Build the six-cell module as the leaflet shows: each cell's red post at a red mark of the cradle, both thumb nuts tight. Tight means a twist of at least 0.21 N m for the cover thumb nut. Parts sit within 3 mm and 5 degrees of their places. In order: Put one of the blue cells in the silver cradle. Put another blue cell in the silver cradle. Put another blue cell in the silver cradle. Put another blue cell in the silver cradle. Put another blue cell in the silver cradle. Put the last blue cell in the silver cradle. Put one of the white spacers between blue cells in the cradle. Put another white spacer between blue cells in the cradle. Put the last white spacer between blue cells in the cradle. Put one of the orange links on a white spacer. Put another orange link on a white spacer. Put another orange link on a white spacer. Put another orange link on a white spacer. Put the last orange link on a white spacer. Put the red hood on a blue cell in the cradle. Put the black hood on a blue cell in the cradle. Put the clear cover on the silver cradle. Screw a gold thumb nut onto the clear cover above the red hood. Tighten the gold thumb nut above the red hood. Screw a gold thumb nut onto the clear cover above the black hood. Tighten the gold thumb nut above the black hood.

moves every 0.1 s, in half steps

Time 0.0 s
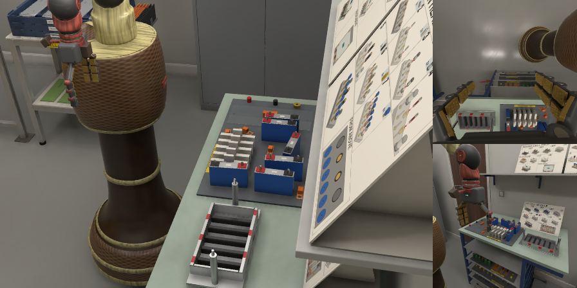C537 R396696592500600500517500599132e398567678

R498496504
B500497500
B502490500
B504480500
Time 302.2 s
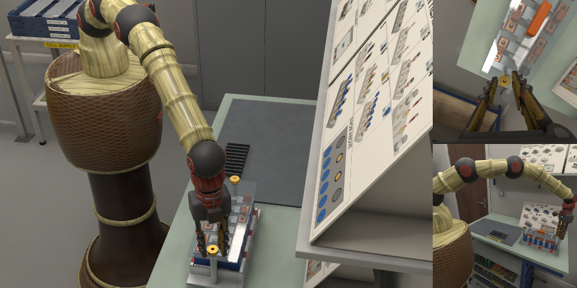C537 R490742477500600500593500537034e446632565

R498496504500388500500
R498496504500388500500
R497496503500388500500
R497496503500388500500
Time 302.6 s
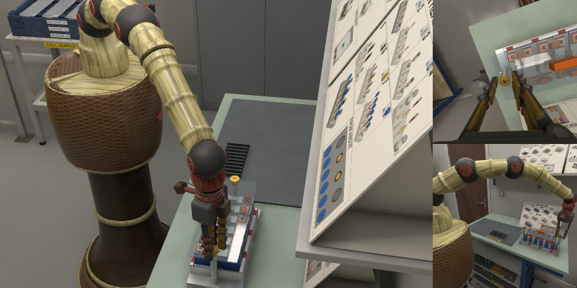C537 R490742477500600500538500593034e446632565

R498496504500388500500
R498494504500388500500
R498494504500388500500
R498494504500388500500
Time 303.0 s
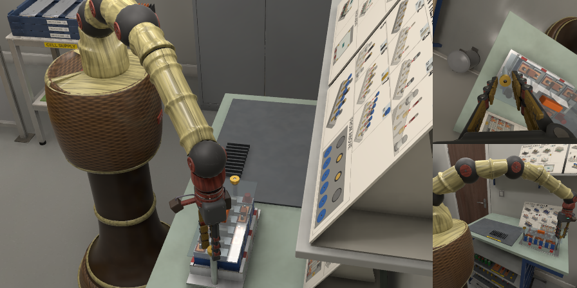C537 R490742477500600500460500592034e446632565

R498496504500388500500
R498496504500390500500
R497496503501410498500
R497496503501434498500
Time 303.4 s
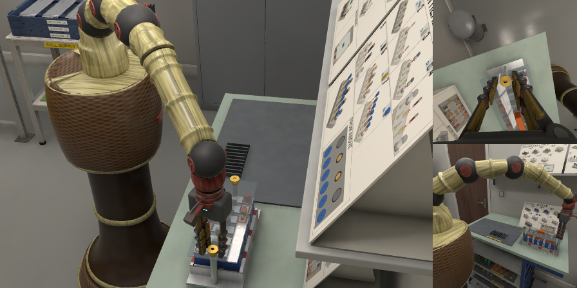C537 R490742477500600500410500544034e446632565

R497496503500464500500
hold
hold
R498496504498500499481
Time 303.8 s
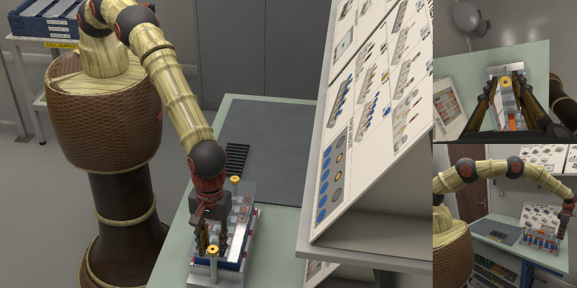C537 R490742477500600500406500534034e446632565

hold
hold
hold
hold
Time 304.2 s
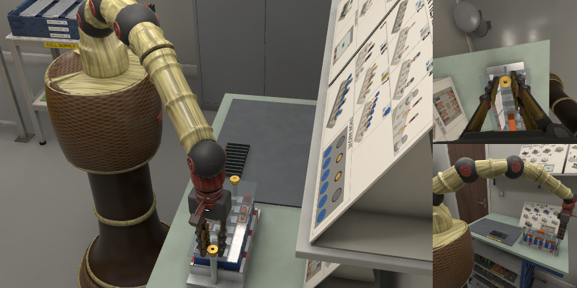C537 R490742477500600500406500534026e446632565

hold
hold
hold
hold
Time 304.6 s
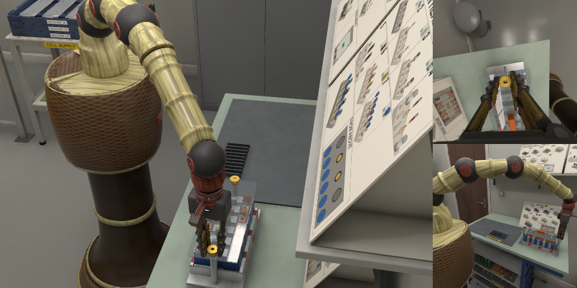C537 R490742477500600499406500534025e446632565

hold
R498494504500518500500
R498494504500538500500
R498494504500570500500
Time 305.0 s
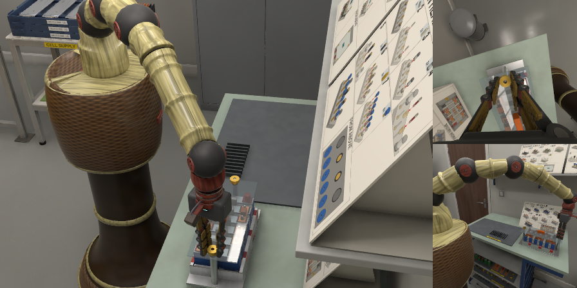C537 R490742477500600500414500550025e446632565

R498494504500596500500
R498494504500608500500
R498494504500612500500
R498494504500612500500
